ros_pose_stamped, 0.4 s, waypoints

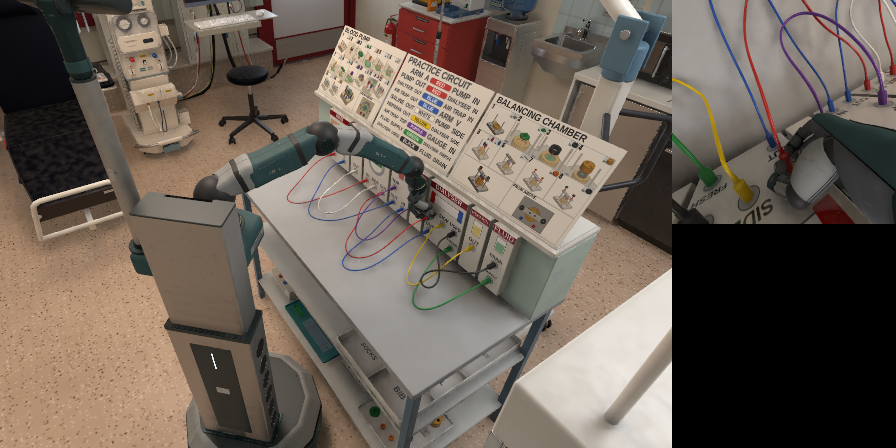R 423 -618 979, -13 -75 -65, 49 52 -70, 0, tips 20 35 105, 19 55 107, 7 45 63. Base. Camera -847 -530 1978, 75 15 -64, 20 -98 0
pose: {position: {x: 0.4226, y: -0.6180, z: 0.9788}, orientation: {x: 0.257, y: 0.871, z: -0.416, w: 0.047}}
gripper: {position: 0.0002}
thumb: {thumb_x: 0.0200, thumb_y: 0.0348, thumb_z: 0.1050}
index: {index_x: 0.0189, index_y: 0.0550, index_z: 0.1065}
middle: {middle_x: 0.0067, middle_y: 0.0449, middle_z: 0.0630}
base: {forward: 0.0000, left: 0.0000, turn_left: 0.000}

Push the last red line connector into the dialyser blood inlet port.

pose: {position: {x: 0.4232, y: -0.6204, z: 0.9787}, orientation: {x: 0.253, y: 0.870, z: -0.419, w: 0.051}}
gripper: {position: 0.0000}
thumb: {thumb_x: 0.0193, thumb_y: 0.0349, thumb_z: 0.1048}
index: {index_x: 0.0189, index_y: 0.0540, index_z: 0.1066}
middle: {middle_x: 0.0067, middle_y: 0.0450, middle_z: 0.0630}
base: {forward: 0.0003, left: 0.0000, turn_left: 0.001}
